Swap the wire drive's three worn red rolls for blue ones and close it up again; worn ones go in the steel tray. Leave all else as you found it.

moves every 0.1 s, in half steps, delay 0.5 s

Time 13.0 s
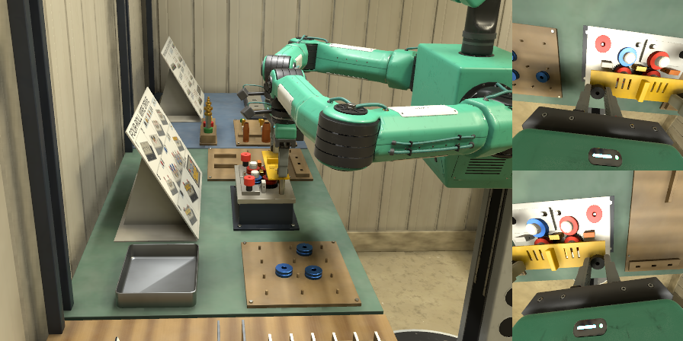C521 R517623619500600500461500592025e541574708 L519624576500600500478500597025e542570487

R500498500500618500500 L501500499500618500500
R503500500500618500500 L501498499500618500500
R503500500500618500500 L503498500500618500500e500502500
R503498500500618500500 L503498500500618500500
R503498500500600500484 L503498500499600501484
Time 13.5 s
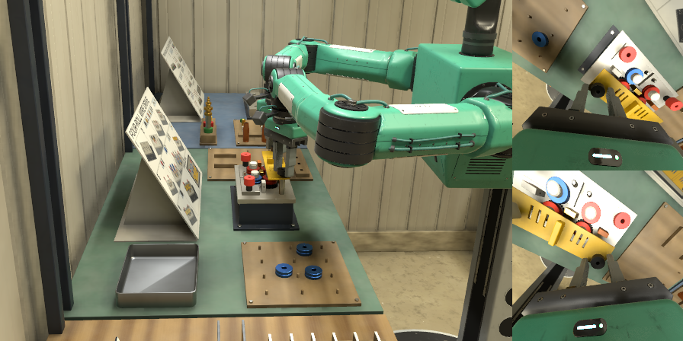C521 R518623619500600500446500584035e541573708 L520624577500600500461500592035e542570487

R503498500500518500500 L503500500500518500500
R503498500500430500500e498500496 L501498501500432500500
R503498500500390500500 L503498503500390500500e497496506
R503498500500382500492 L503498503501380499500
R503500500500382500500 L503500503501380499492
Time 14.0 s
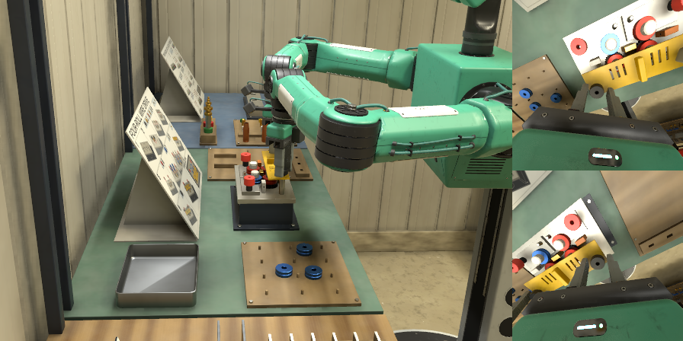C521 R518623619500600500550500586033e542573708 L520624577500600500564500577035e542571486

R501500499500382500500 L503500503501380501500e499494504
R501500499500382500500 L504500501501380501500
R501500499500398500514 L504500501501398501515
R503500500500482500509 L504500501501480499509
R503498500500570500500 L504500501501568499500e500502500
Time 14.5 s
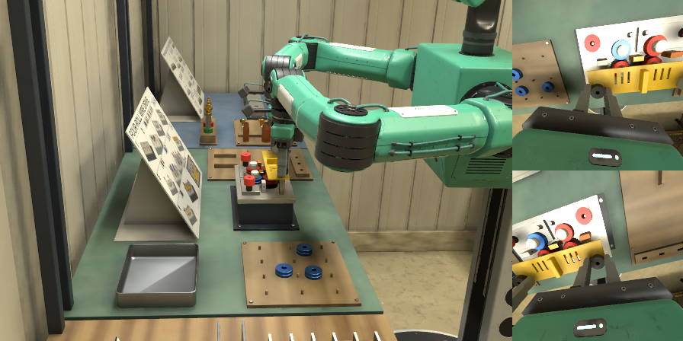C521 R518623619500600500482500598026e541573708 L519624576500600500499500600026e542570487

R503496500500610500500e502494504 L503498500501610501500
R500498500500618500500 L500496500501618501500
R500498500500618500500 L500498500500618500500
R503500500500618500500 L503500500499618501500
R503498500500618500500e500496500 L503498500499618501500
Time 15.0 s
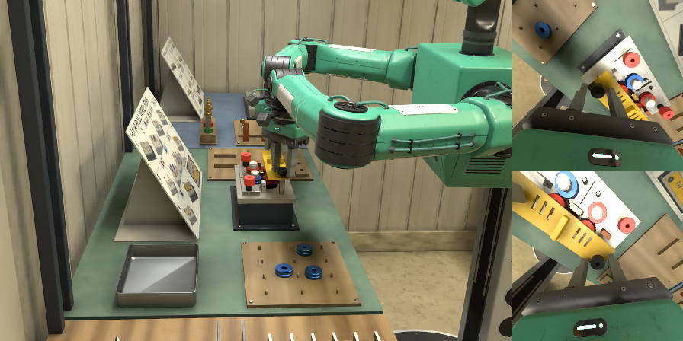C521 R518623619500600501429500571035e541575708 L520624577501600500442501581035e542569487

R503498500500608500500 L503498500500608500500
R503498500500568500500 L501498499500568500500
R503500500500524500500
hold
hold
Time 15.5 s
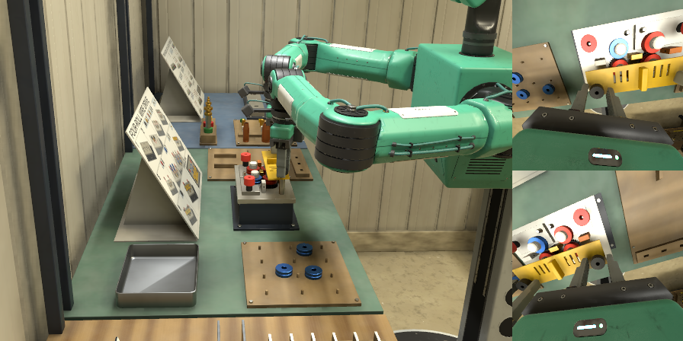C521 R517623619500600500531500595035e541573708 L520624577500600500547500588035e542571486

R503498500500450500484 L503498500500450500484e499494504
R503498500500400500500 L503498500500402500500
R501498499500384500500 L501498501500384500500
R503498500499382501500e500500500 L503498503500382500500
R503498500499382501500 L504498501500382500500
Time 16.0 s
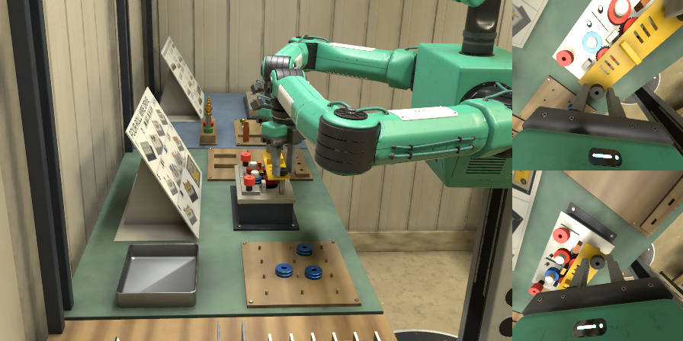C521 R517623619500600500567500574035e542573708 L520624577500600500578500562035e542572486

R503498500500382500492 L504498501501382501493e501490499
R503498500500382500500 L504498501501384501504
R501498499500400500514 L504498501501400501515
R503498500500482500509 L504498501501480501510
R503498500500570500500 L501498501500568500500
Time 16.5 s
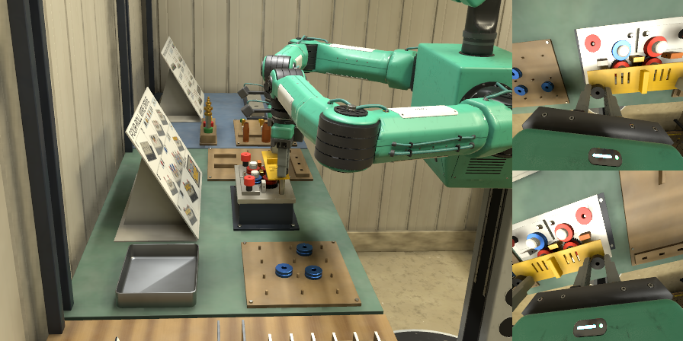C521 R517623619500600500481500598026e542573708 L519624576500600500498500600025e542570487

R500498500500610500500e500494500 L500500500500610500500
R500498500500616500500 L501500499500618500500
R503498500500618500500 L503498500500618500500
R503498500500618500500 L503498500500618500500e500500500
R503498500500618500500e500494500 L503498500499618499500
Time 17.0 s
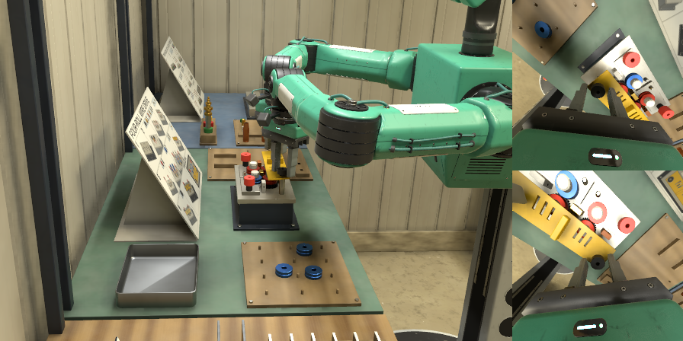C521 R518623619500600500429500571034e541575708 L520624577500600500442500581035e542569487

R503498500500602500484 L503498500497602500484
R503500500500518500500 L503498500500518500500
R501500501500430500500 L506500503503430500500
R503500500500390500500 L506500503501390501500
R503500500500382500493e499504499 L504500501500382500493
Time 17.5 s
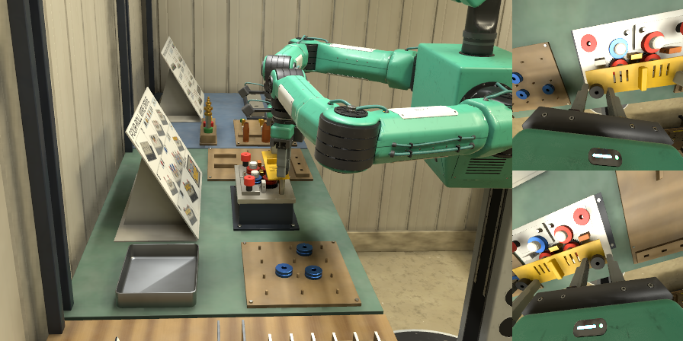C521 R517623619500600500531500595034e542573708 L520624577500600500547500588035e542570486

R501500499500380500504 L504500501501380499504
R501500499500382500500 L504500501501380499500
R501500499500382500500 L504500501503380500500
R501500499500398500514 L504500501503396500515e500496503
R501500499500482500510e500498500 L504500501503478500510
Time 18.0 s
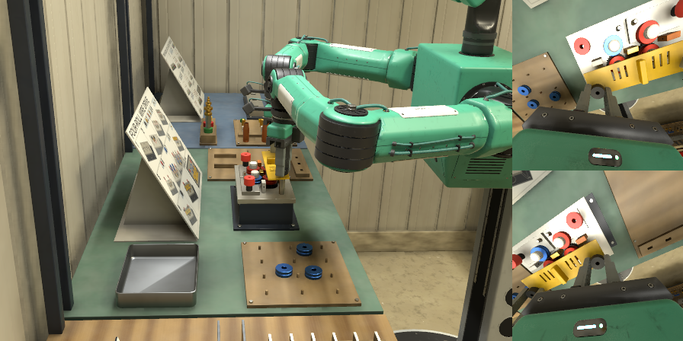C521 R518623619500600500504500600025e541574708 L519624576499600500522500598025e542570486

R503498500500570500500 L501498501500568500500e500500500
R501496501500610500500 L503496500500610500500
R503496500500618500500 L503496500500618500500
R503500500500618500500 L503500500500618500500
R503498500500616500500 L500498500500616500500
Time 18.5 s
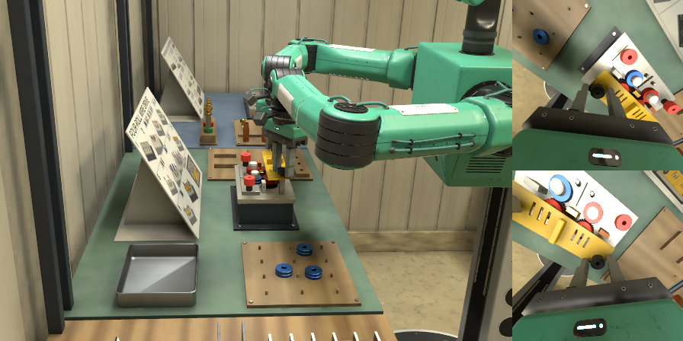C521 R517623619500600500420500560039e541574708 L520624577500600500431500573037e542569486

R501498501500618500500 L501500499499616501500e499506501
R503498500500602500484 L503500500499602501484
R503498500500518500500 L503498500500520500500
R503500500500430500500 L503498500500430500500
R503498500500390500500 L506498503500390500500e499490504
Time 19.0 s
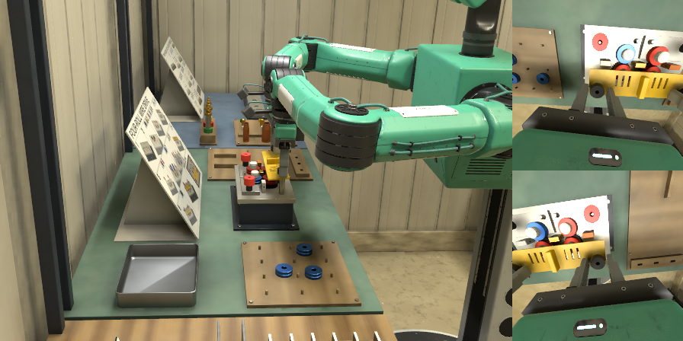C521 R517623619500600500509500600035e542573708 L520624577500600500526500597035e542571486

R503498500500382500500 L504498501500382500500
R503498500499382501493e500500500 L504498501500380500492
R501498499499382501500 L504498501501380501500
R501500499500382500500 L504498501501380501500
R503500500500398500515 L504498501503398500514
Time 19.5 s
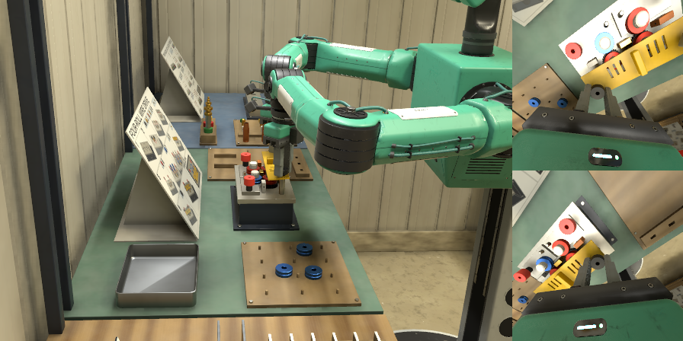C521 R517623619500600500526500597025e541574708 L519624576500600500542500591025e542570486

R503500500500480500510 L504498501501480499510
R503500500500570500500 L504498501500568500500
R500498500500610500500e497496497 L501498501500608500500e500502500
R500496500500618500500 L501500501500616500500
R501496499500618500500 L501498499500618500500
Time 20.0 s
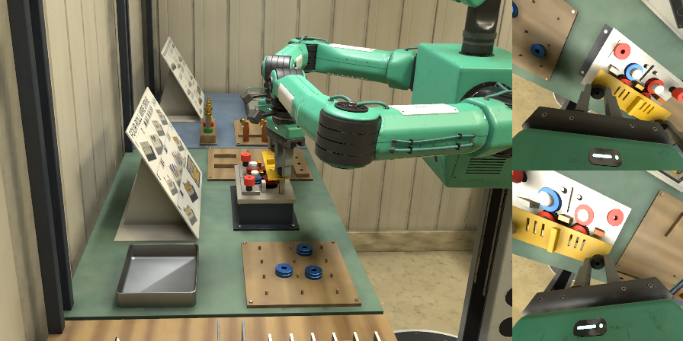C521 R517623619500600500426500567025e541574708 L519624577499600499438500579026e542569486

R503498500500618500500e500496500 L503498500500618500500
R503500500500618500500 L503498500500618500500
R503500500500602500484 L503498500497602500484
R503498500500518500500 L501498499499518501500
R503498500500430500500 L500498500500430500500e500494500
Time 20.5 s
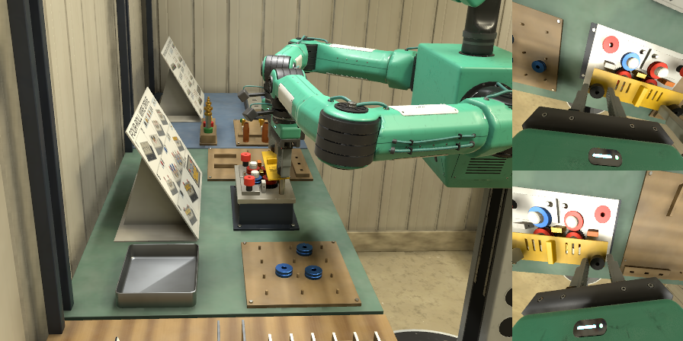C521 R517623619500600500487500599035e541574708 L520624577500600500504500600035e542570486

R503498500500390500500e499502499 L503498503501390499500
R503498500500382500500 L503498503501382501500
R503498500500380500492 L503498503501380501492
R501498499500382500500 L504500501503382500500
R501498499499382499500 L504500501503382500500
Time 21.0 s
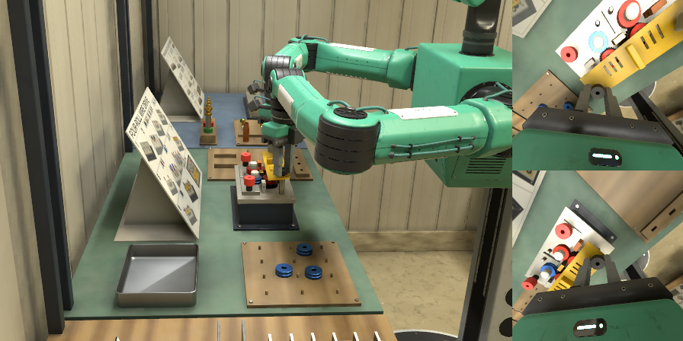C521 R517623619500600500546500589026e541574708 L519624576500600500560500580026e542571486

R501498499499398499515 L504500501503398500514e500498503
R503498500499482501509e500498500 L504500501501480499509e501498499
R503498500500570500500 L503498500500568500500
R501496499500610500500 L500496500501610501500
R501498499500616500500 L501498501500618500500
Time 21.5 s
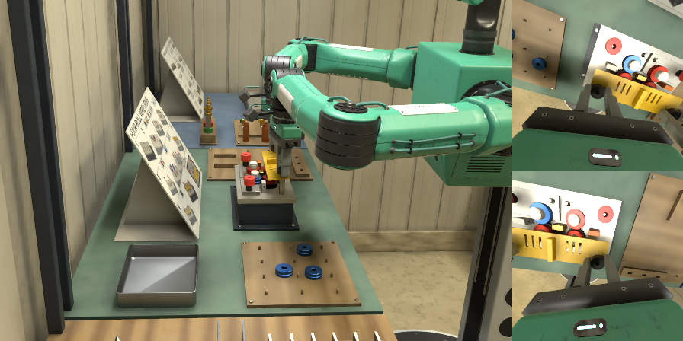C521 R517623619500600501441500581026e541575708 L519624577500600500456500590026e542569487

R501500501500618500500e501494501 L503500500500618500500e499504501
R501500501500618500500 L503498500500618500500
R503498500500618500500 L503498500500618500500
R503498500500602500484 L503498500500600500484
R503498500500518500500 L501498499499518501500
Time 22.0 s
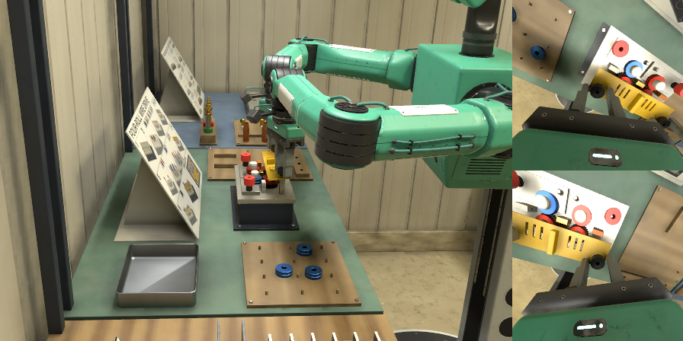C521 R517623619500600501466499594035e541574708 L520624577500600500482500598035e542570487

R503498500499430501500 L503498503500432500500
R503498500499390501500e499502499 L503498503500390500500e499492504
R503498500500382500500 L503498503500380500492
R503498500499382499493 L503498503500380500500
R503498500499382499504 L503498503501380501500
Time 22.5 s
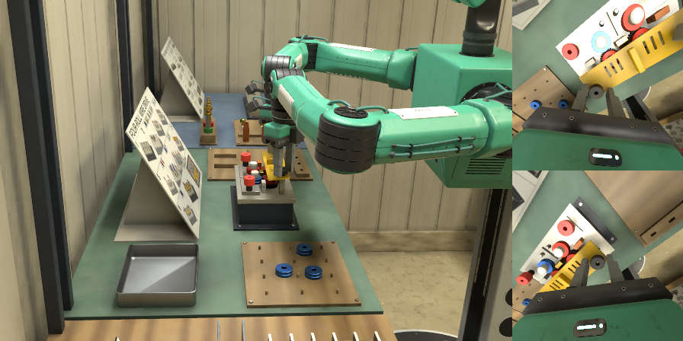C521 R517623619500600501558499581025e541573708 L519624576500600500571500571026e542572486

R503498500499382499500 L504498501501380501500e501490499
R503498500499398499514 L504498501501398501515
R503498500500480500510e500496500 L504498501500480500510
R503498500500570500500 L503498500500568500500
R501498499500610500500 L500498500500610500500e499510499
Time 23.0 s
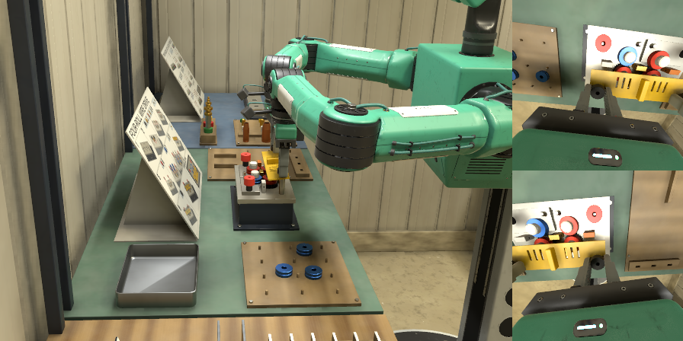C521 R517623619500600500461500592025e541574708 L519624577500600500477500597025e542570487

R501498499500618500500 L500498500500618500500
R503500500500618500506 L503500500500618500500
R501500501500618500500 L503500500500618500500e500504500
R501498501500618500500 L501498499500618500500
R503498500500608500500 L501498499500610500500
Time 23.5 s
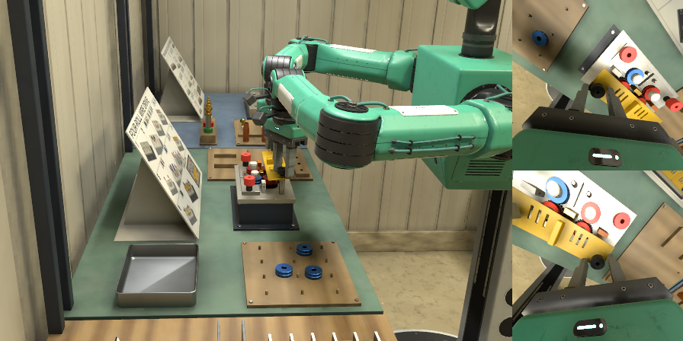C521 R518623619500600500446500584039e541573708 L520624577500600500460500592035e542570487

R503498500500568500500 L503498500500568500500
hold
hold
L503498500500500500500
hold
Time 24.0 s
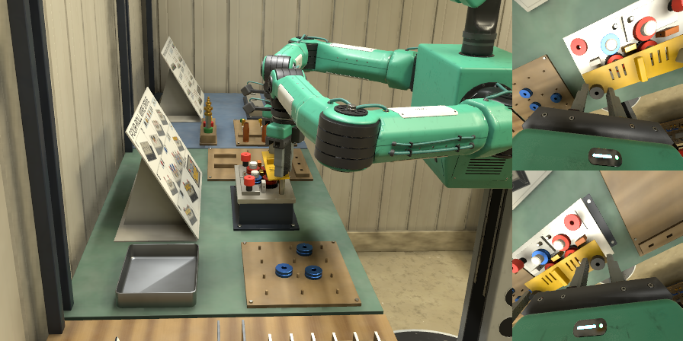C521 R517623619500600500551500586035e542573708 L520624577500600500565500576035e542571486

hold
R501498499500452500484 L500500500499450501484
R501498499500402500500e499500499 L501500501500400500500
R503498500499384501500 L503498500501384501500
R503498500499382501500 L504498501501384501500e500494500
R503498500500382500492 L506498503501382499500
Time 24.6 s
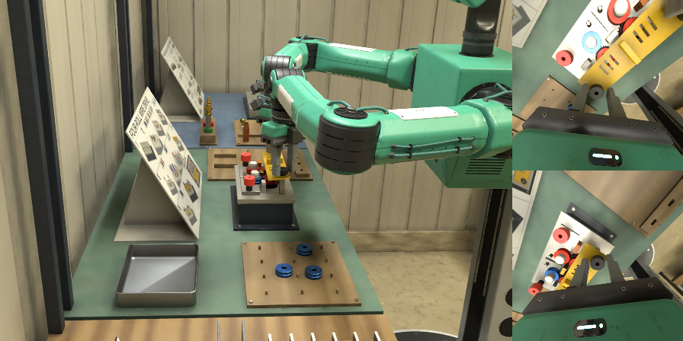C521 R517623619500600500567500575035e542573708 L520624577500600500579500562035e542572486

R503498500500382500500 L506498503503382500493
R503498500500382500500 L504498501501384501504e501490499
R503498500500398500515 L504498501501400501514
R503498500500482500510 L506498503501480501510
R503498500500570500500e500496500 L501498501500568500500
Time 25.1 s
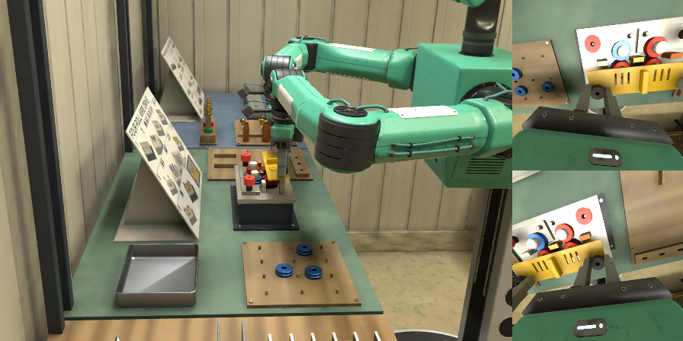C521 R517623619500600500482500598025e541574708 L519624576500600500498500600025e542570487

R500498500500610500500 L501498499500610500500
R500498500500618500500 L501498499500618500500
R503500500500618500500 L503498500500618500500
R503500500500616500500e500494500 L501500501500618500500e499506501
R503498500500618500500 L503500500499618499500
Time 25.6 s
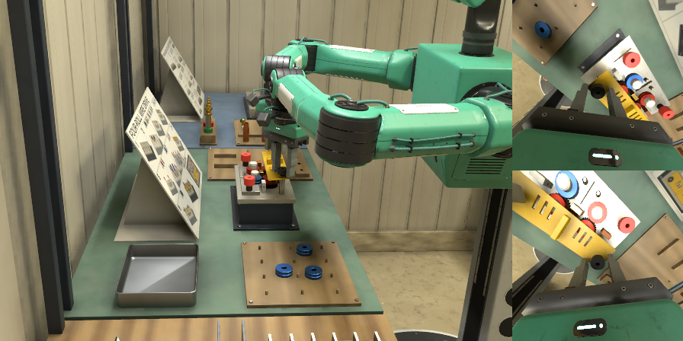C521 R518623619500600500429500571035e541574708 L520624577500600500442500581035e542569487

R503498500500602500484 L503498500497600500484
R503498500500518500500 L503498500500518500500
R503498500500430500500 L500498500501432501500
R503498500500390500500 L504498501500390500500e500494500
R503498500500382500492e499504499 L504498501500380500500
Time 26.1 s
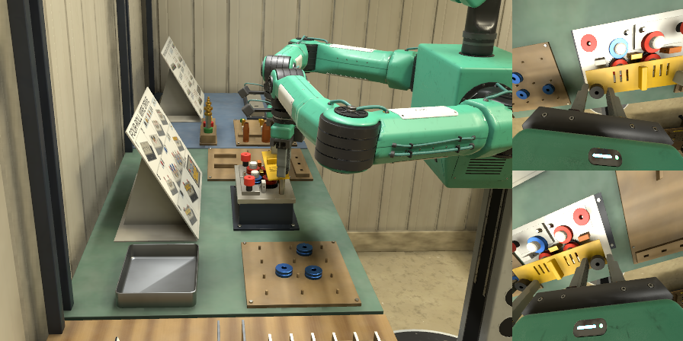C521 R517623619500600500531500595035e542573708 L520624577500600500547500588035e542571486

R501498499499380501500 L504498501500380500493
R501498499499382501500 L504498501501380501504
R501498499499382501500 L504498501501380501500
R501498499499398501515e499500499 L504498501500398500514e499494504
R501498499500482500509 L506498503500480500510
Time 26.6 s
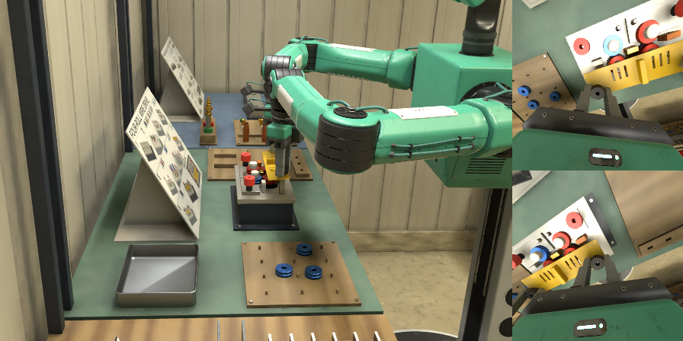C521 R518623619500600500504500600026e541574708 L519624576500600500521500598025e542570486

R501498499500570500500 L503498500501568501500
R501498499499610501500 L501500499500608500500
R501498499500618500500 L501500499500616500500e500502500
R503498500500618500500 L501498501500618500500
R503498500500618500500e502492504 L503496500500618500500
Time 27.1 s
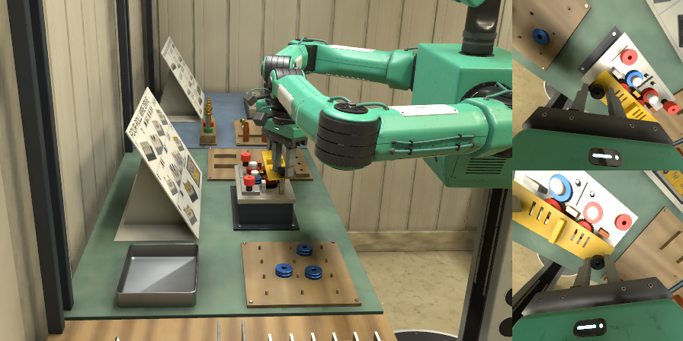C521 R517623619500600501420500559026e541574708 L520624577500600499432501573038e542569487

R503498500500618500500 L503498500499618499500
R501498501500602500484 L503500500500602500484
R501500501500518500500 L500500500500518500500
R501500501500430500500 L506498503500430500500
R500500500499390501500 L504498501500390500500
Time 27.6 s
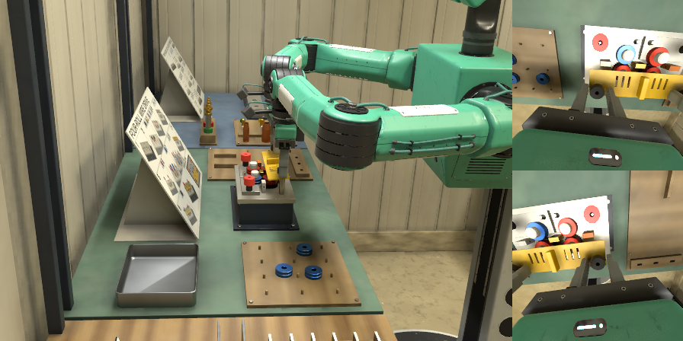C521 R518623619500600500509500600035e541573708 L520624577500600500526500597035e542570486

R500500500499382501493 L504498501500382500493
R500500500499380501504e499502499 L504498501500380500504e500490503
R500500500499380501500 L504498501500380500500
R501500499499380501500 L504498501500380500500
R501500499500396500515 L504498501500396500514
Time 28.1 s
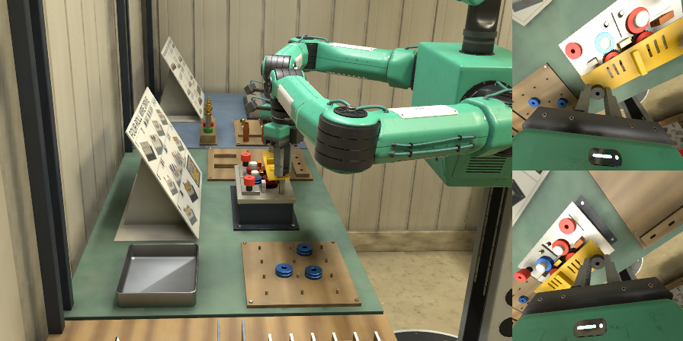C521 R518623619501600500527500596025e541574708 L519624576500600500542500591025e542571486

R501500499500478500510 L504498501500478500510
R501498499499568501500e502496504 L503498500500568500500
R503498500499610501500 L503498500500610500500
R503498500500618500500 L503498500500616500500
R503498500501618499500 L503500500500616500500e500502500
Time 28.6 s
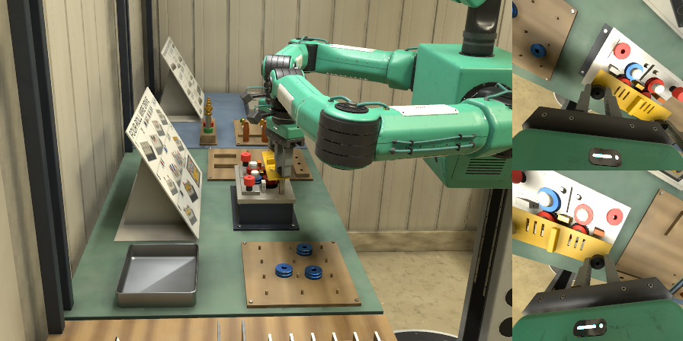C521 R518623619500600500426500567035e541575708 L519624577500600500439500579035e542569487

R500498500500618500500e500494500 L500498500500618500500
R501498501500618500500 L501498499500618500500
R503498500500600500484 L503498500500602500484
R503500500500518500500 L503498500500518500500
R503498500500430500500 L504498504500430500500
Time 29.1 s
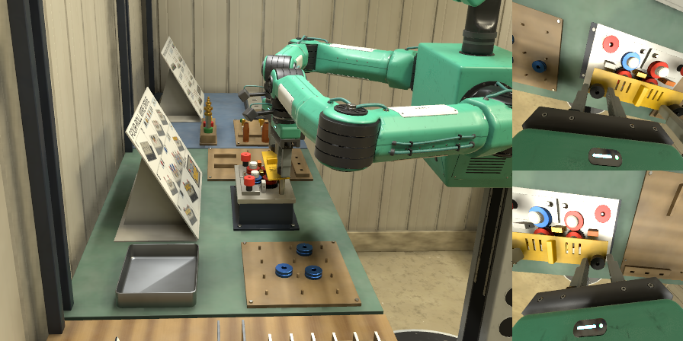C521 R518623619500600500487500599035e541574708 L520624577500600500504500600035e542570486

R503498500500390500500 L504498501500390500500
R503498500499382501500e500502500 L504498501500382500493
R503498500499382501493 L504498501500380500500
R503498500500382500500 L504498501501380501504e500488503
R503498500500382500504 L504498501500380500500
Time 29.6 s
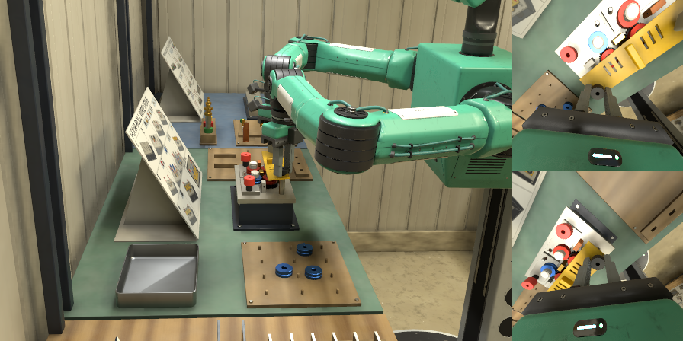C521 R517623619500600500546500589025e541573708 L519624576500600500560500580025e542571486

R503498500500398500515 L504498501500398500515
R503498500500480500510 L504498501500480500510
R501498499500570500500e498494496 L501498501501568501500
R501500499500610500500 L501500501500610500500
R500498500500618500500 L501500499500618500500e499506501
